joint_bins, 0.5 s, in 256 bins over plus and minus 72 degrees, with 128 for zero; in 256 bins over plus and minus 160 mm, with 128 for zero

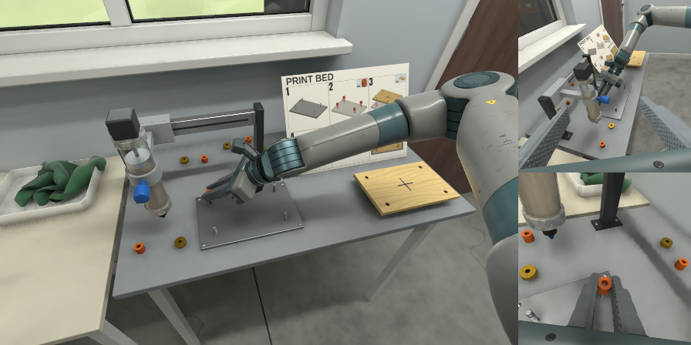R joints 90 38 -113 116 42 -26 -133, 610 -1 56, 38 66 -65, 87 -49 0, 20. L joints 23 66 30 130 -55 83 -10, 402 311 391, 37 -82 -44, -91 -41 0, 110. Torso joints 606. Base. Head -14 44. Camera 134 -18 575, 70 -17 -70, -24 -97 0

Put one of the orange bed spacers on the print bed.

123 128 129 126 124 129 129 0 128 128 128 128 128 128 128 219 128 128 128 128 128 128
